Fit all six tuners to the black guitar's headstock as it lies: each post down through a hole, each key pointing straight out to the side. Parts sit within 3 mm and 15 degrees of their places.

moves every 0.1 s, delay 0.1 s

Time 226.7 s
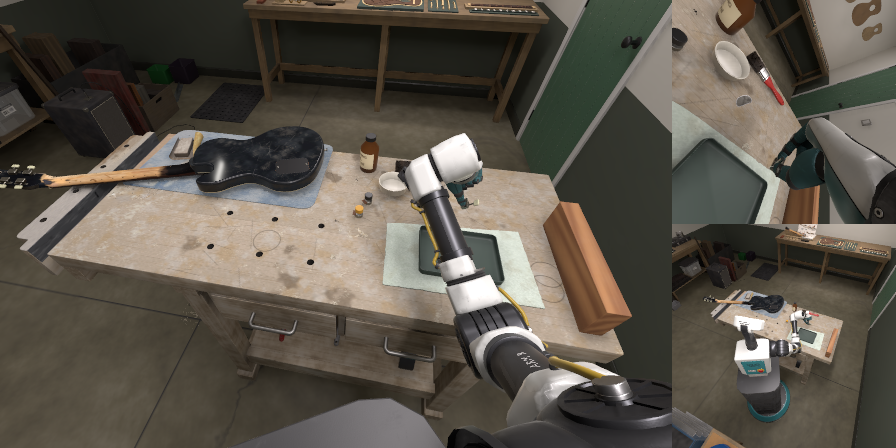C548 R576629386541591491521500598000t515538624i516557625m507544565r490543557l478541552e558617295 E482548

B504519494
B505522493
B506526492
B507529490
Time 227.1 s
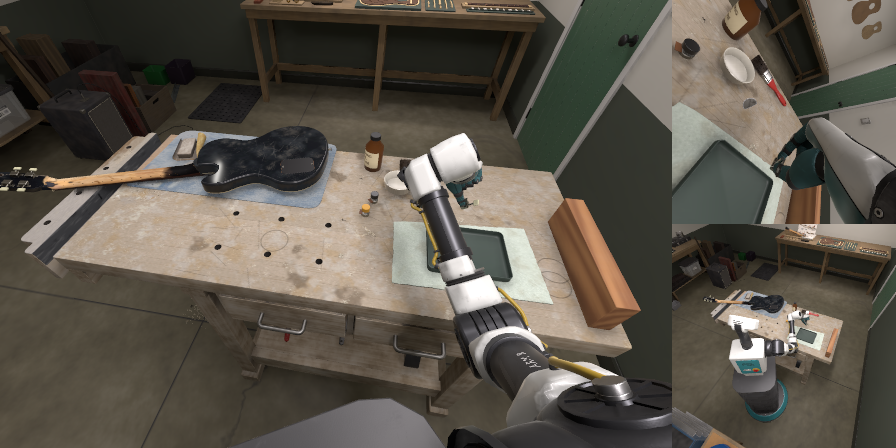C548 R576629387541591491521500598000t515538624i516557625m507544565r490543557l478541552e557617295 E482548

B508532489
B509535488
B509539487
B510541486
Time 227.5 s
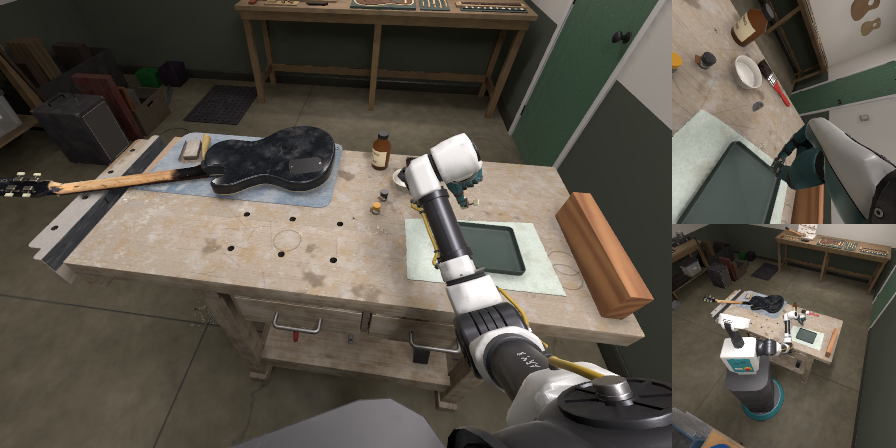C548 R576629386541591491521500598000t515538624i516557625m507544565r490543557l478541552e556617294 E482548

B510543486
B511547485
B512550483
B513551482
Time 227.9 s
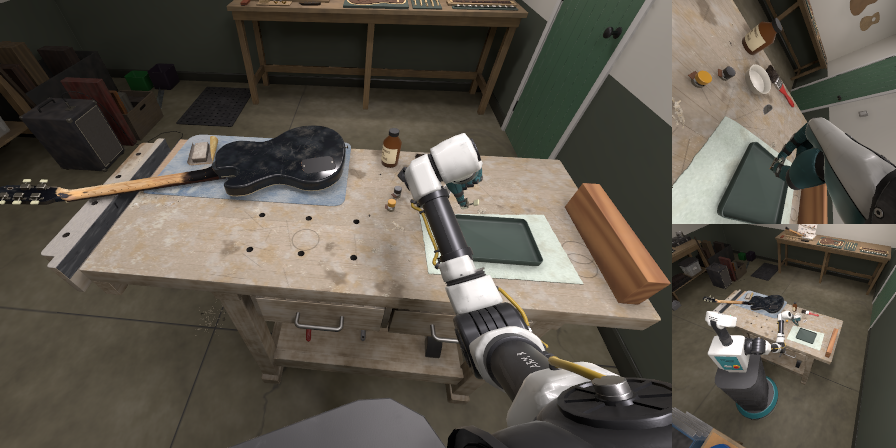C548 R576629387541591491521500598000t515538624i516557625m507544565r490543557l478541552e558617295 E482548

B514555481
B514557481
B514560480
B515561480
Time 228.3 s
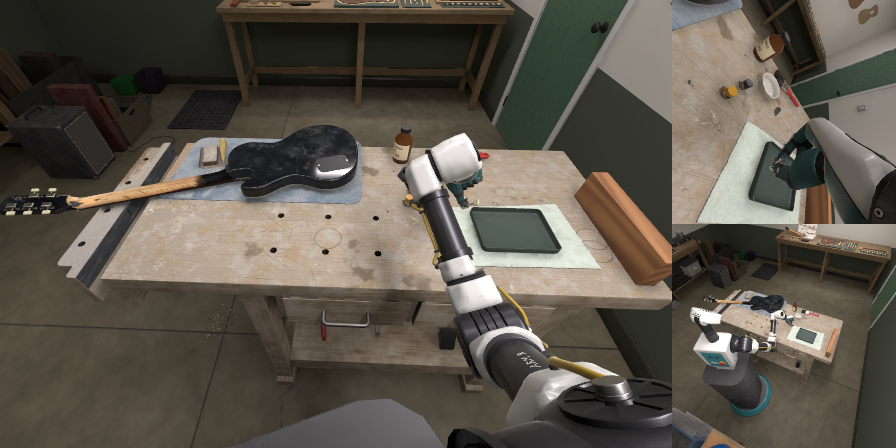C548 R576629387541591491521500598000t515538624i516557625m507544565r490543557l478541552e559617295 E482548

B516563479
B516565478
B516566478
B516567478
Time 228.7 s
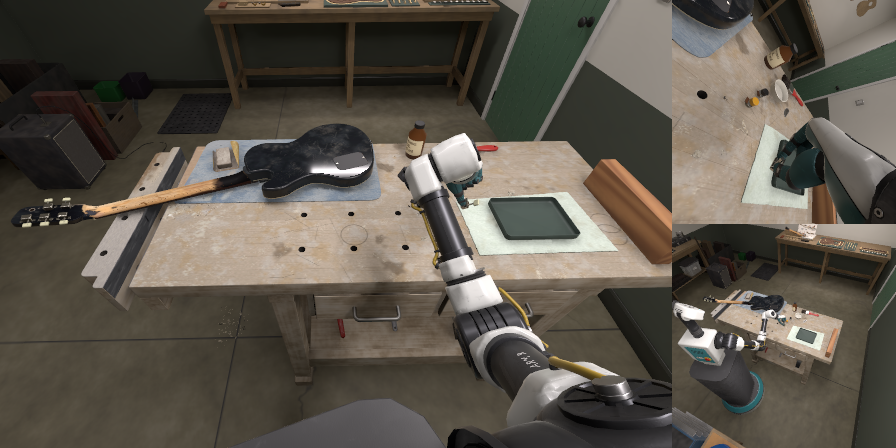C548 R577629387541591491521500598000t515538624i516557625m507544565r490543557l478541552e556617294 E482548

B517569477
B518570476
B518570476
B518572476
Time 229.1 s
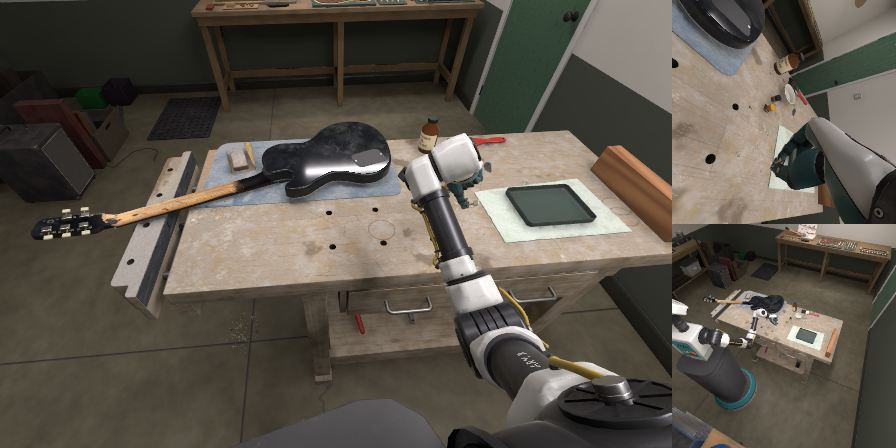C548 R577628387541591491521500598000t515538624i516557625m507544565r490543557l478541552e559617295 E482548

B518572476
B518572476
B518573475
B518574475
